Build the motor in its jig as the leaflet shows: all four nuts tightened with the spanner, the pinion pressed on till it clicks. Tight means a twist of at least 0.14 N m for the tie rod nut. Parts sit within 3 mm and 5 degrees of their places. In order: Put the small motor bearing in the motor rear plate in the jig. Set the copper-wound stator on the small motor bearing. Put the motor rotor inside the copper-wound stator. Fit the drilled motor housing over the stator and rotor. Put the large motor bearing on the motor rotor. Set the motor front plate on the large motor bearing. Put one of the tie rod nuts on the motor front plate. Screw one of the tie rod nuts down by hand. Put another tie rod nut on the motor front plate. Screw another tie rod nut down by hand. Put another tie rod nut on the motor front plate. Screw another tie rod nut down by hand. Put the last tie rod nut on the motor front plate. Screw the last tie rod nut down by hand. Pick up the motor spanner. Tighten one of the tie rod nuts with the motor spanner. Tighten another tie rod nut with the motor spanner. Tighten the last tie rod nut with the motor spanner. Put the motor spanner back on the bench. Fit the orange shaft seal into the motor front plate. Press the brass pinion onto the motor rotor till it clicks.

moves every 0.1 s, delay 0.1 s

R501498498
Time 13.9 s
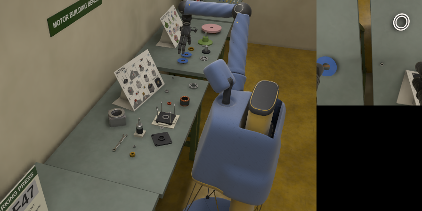C535 R552764836500600500458500409152t500408677i515590678m485590678e629669753

B499498501
B495493504
B490486509
R502499500 B485479514
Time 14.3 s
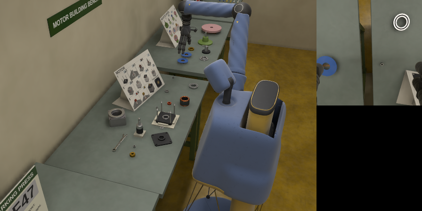C535 R552764837501600500459500409152t500408677i515590678m485590678e629669754

B481473518
B477467521
B473462524
B471458526
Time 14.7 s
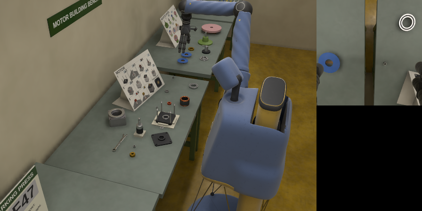C535 R552764842500600499464500407152t500408677i515590678m485590678e633669762

B469455528
B468453529
B467453530
B468453530
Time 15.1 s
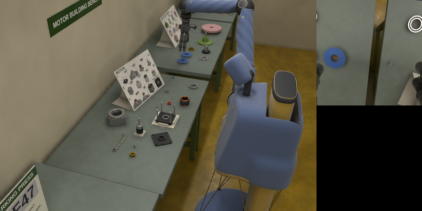C535 R552764850500600499472500404152t500408677i515590678m485590678e639669777

B469455528
B470457527
B473461524
B477467521
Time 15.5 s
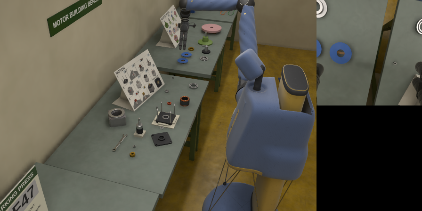C535 R551764857501600499481500402152t500408677i515590678m485590678e644669792

B481473517
B485478514
B490485509
B495493505
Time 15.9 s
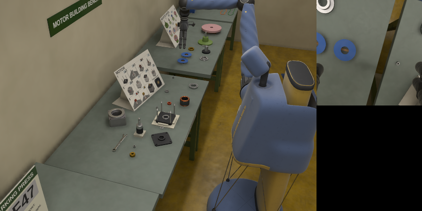C535 R550764861501600500485500401152t500408677i515590678m485590678e646668802

hold
hold
hold
hold
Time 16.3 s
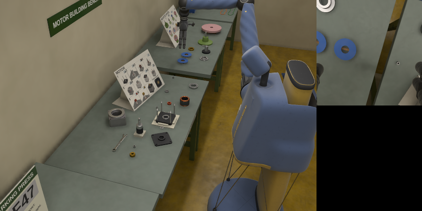C535 R549764861501600500486500401152t500408677i515590678m485590678e646668803

hold
hold
hold
hold
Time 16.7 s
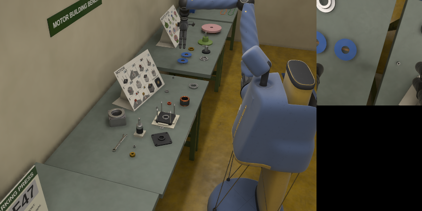C535 R549764862501600499486500401152t500408677i515590678m485590678e646669803

R501496499
R501492499e497496503
R501487499e497491504
R501483498e497487504
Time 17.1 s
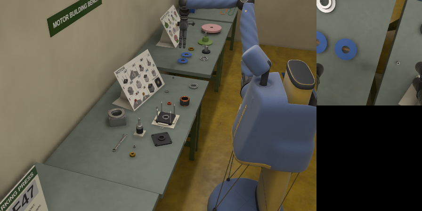C535 R549762862501600499486500401152t500408677i515590678m485590678e646668803

R501481498e497485503
R501477499e496482502
R501473499e495480501
R501471499e495479500
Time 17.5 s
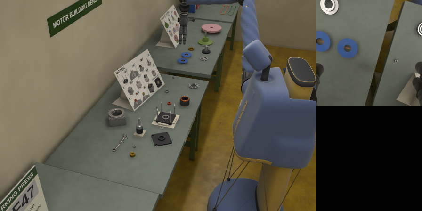C535 R549754862501600500486500401152t500408677i515590678m485590678e646660803

R501474498e496480501
R501478498e496482503
R501479499e496483503
R501477499e496482503
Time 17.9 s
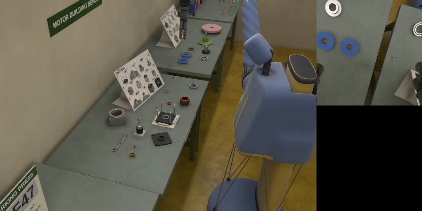C535 R549744862501600500486500401152t500408677i515590678m485590678e646650802

R501476498e496481503
R501478498e497482503
R501479499e497483503
R501478499e496482503
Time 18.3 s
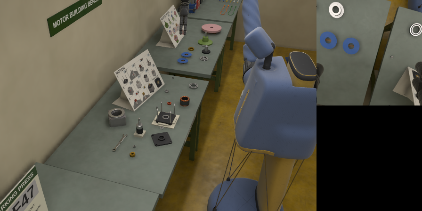C535 R549735862501600500486500401152t500408677i515590678m485590678e646641802

R501477499e496482503
R501478498e497482503
R501477498e496482503
R501477498e496482503
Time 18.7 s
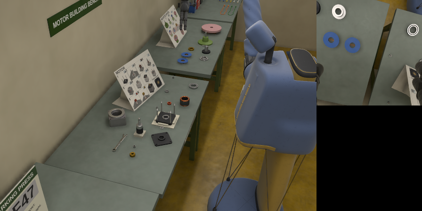C535 R549727862500600500486500401152t500408677i515590678m485590678e646632802

R501478499e496482503
R501478499e496482503
R501477498e496482503
R501477498e496482503
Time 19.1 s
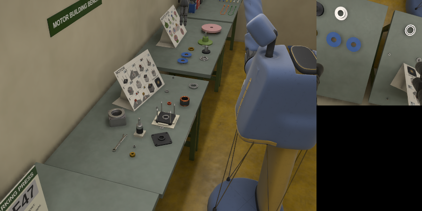C535 R549717862501600500486500401152t500408677i515590678m485590678e646623802

R502478498e496482503
R501478499e496482503
R501478499e496482503
R501477498e496482503
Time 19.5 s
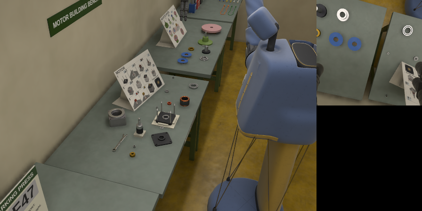C535 R549708862500600500486500401152t500408677i515590678m485590678e646614802

R501477498e496482503
R501477498e496482503
R501477498e496482503
R501478498e496482503
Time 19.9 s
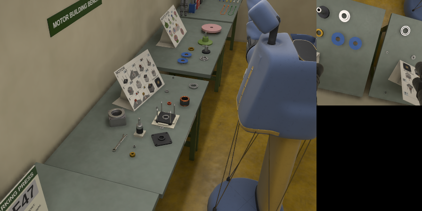C535 R549699862500600500486500401152t500408677i515590678m485590678e646605802

R502478499e496482503
R502478499e496482503
R501479498e496483504
R501483498e497485506
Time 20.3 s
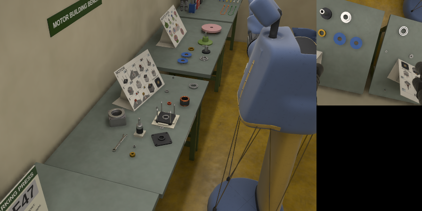C535 R550690862501600500486500401152t500408677i515590678m485590678e646596802

R501487498e497489506
R501492499e496495504
hold
hold
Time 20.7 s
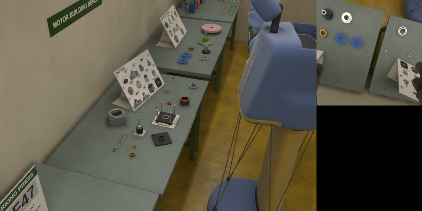C535 R549686862501600500486500401152t500408677i515590678m485590678e646591803

hold
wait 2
R502498498
R503498499
R504498500
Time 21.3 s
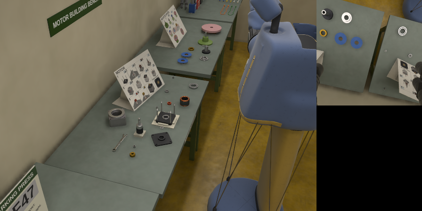C535 R550686862501600500486500401152t500408677i515590678m485590678e647591803

R504498500500501501500
R505498500
R507498501500501501500
R508499502499501501500
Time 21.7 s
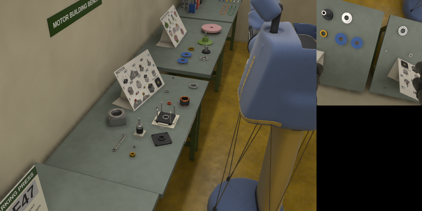C535 R551686863500600499485499401152t500408677i515590678m485590678e648591804

R508499502499502501500
R508499502
R510499503500502501500
R511500503499502502500
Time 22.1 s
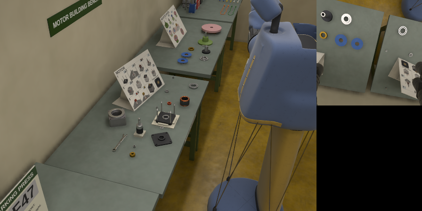C535 R554687864498600498483498402152t500408677i515590678m485590678e652592805

R512501503499502502500
R512501504499502502500
R512501504499502502500
R513502505499502502500
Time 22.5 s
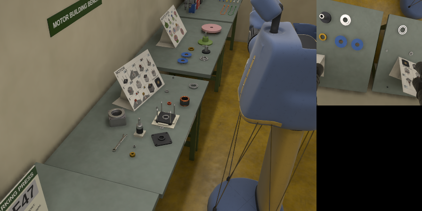C535 R559688867495600497479496402152t500408677i515590678m485590678e658595807

R513503504499502502500
R513503504499503502500
R514504504499503502500
R514505504499502502500
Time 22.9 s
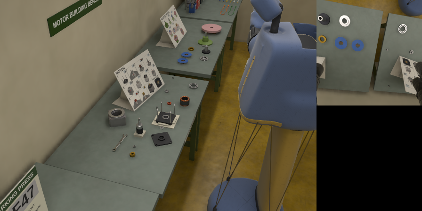C535 R564690869492600495476494403152t500408677i515590678m485590678e665598810

R514506504498502502500
R514507504498503502500
R514507503498503502500
R514508503498503503500e516519512
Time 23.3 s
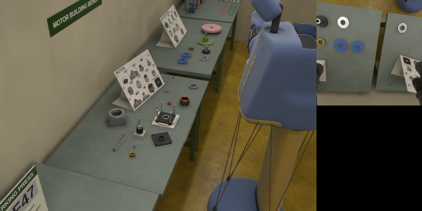C535 R569693872488599493473490404152t500408677i515590678m485590678e672603813

R513509502498503503500e516521513
R512510502498502502500e514520512
R511511501498502502500
R510512501497502503500
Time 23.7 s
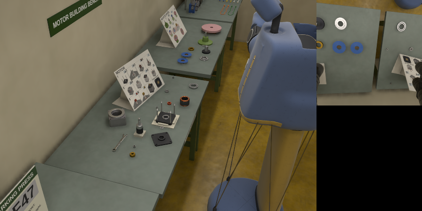C535 R574698873484598490470486406152t500408677i515590678m485590678e680610817

R510513500497502503500
R509513499497502503500e513524512
R508514499497502503500e512525513
R507515498497502502500e511526513
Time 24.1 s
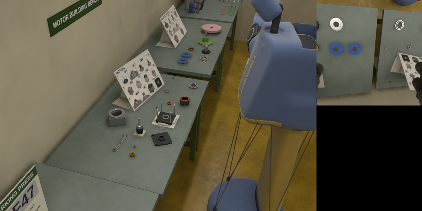C535 R577704874479597486468480408152t500408677i515590678m485590678e688618821

R506516497497502502500e510525512
R504518496497502502500e509526512
R503519495497502502500e508527512
R502522494497502502500e507528512
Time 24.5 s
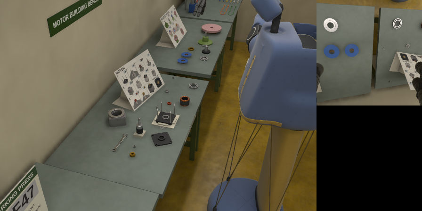C535 R579713873475595483465475410152t500408677i515590678m485590678e694629825

R501524494496502502500e505529512
R500526492496502501500e503530513
R499528491496502500500e501530513
R498531489496502499500e500529512
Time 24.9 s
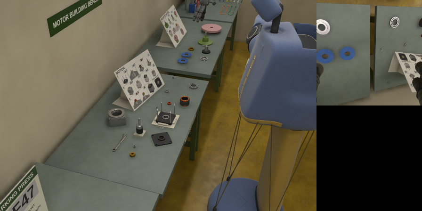C535 R579724870473594478463469412152t500408677i515590678m485590678e697641830

R497534487496502499500e498533513
R496534485496502499500e497532512
R495535483496502498500e494531512
R493536482496502498500e492531512
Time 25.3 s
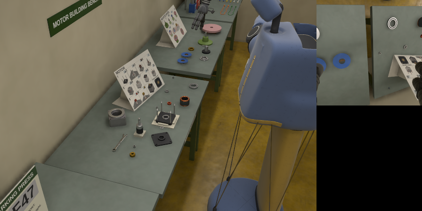C535 R578737866473593474461465415152t500408677i515590678m485590678e698653834

R491535480496502498500e489531512
R490534478496501497500e489530511
R489533477497500497500e486530511
R488532475497500497500e485528510
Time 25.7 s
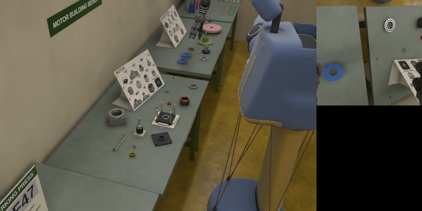C535 R573755856477592468457461419152t500408677i515590678m485590678e695666839

R486529474497500497500e485525509
R485527473498500497500e483526509
R484525473498499498500e481524508
R483524472498499498500e481523508
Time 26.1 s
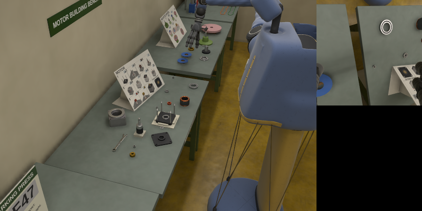C535 R567768846481591464455460420152t500408677i515590678m485590678e689677843

R484523472499499497500e478521507
R483519471499499497500e478518507
R483519470499498497500e476519507
R482515471500498498500e477515506
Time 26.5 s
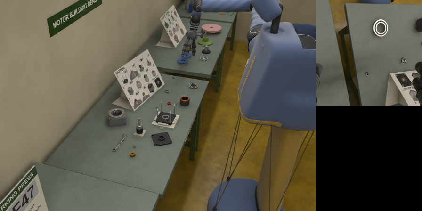C535 R559778834485591462455460420152t500408677i515590678m485590678e680686846

R483515471501498498500e477514506
R484513471501498498500e476513504
R484511472501498498500
R485510473501498498500
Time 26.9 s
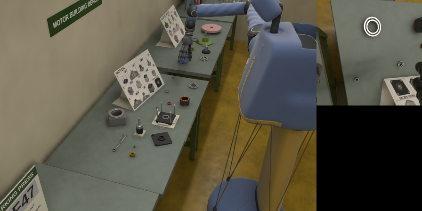C535 R552785822490592463456462419152t500408677i515590678m485590678e670692848

R485508473502497498500
R485506474502497498500
R486505476502498499500e478504501
R487504477503498499500
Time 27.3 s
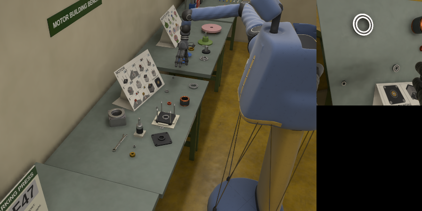C535 R545789811494593465458466416152t500408677i515590678m485590678e659696849

R488503478503498499500
R489502478503498499500
R489501480504498499500
R490500481504498499500
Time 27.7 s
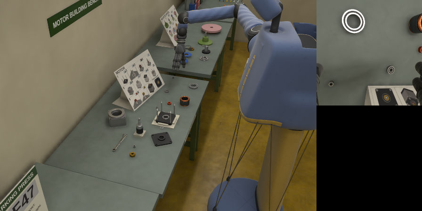C535 R540791803497595469460470413152t500408677i515590678m485590678e650698849

R491499482504498499500
R492498484504498499500
R492498485504498499500
R493498486504498499500
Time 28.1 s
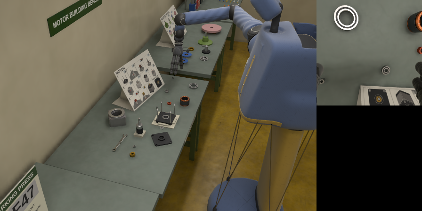C535 R536791796499597475462476411152t500408677i515590678m485590678e640700848

R493497487504498500500
R494497489504498500500
R495496490504498500500
R495496490504499500500
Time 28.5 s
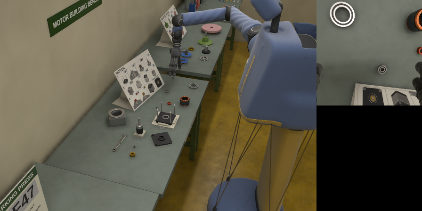C535 R532791791500598480465482408152t500408677i515590678m485590678e633701848

R495495491505499500500
R496496492505499499500e485472499
R496495494504499500500
R496494494504499500500e487459496
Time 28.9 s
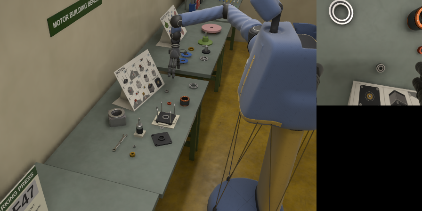C535 R530790789501599486466487407152t500408677i515590678m485590678e627697847

R497493494504499500500e487454496
R497493495505499500500e487460496
R497492496505499500500e488468496
R498494496505499500500e489479496
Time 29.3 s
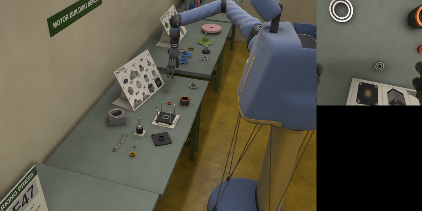C535 R529788787501599490467491406152t500408677i515590678m485590678e622685846

R498495497504500500500e493490498
R499496497503500500500e495496499
R499496498e495496498
R500496498502499500500e497496499
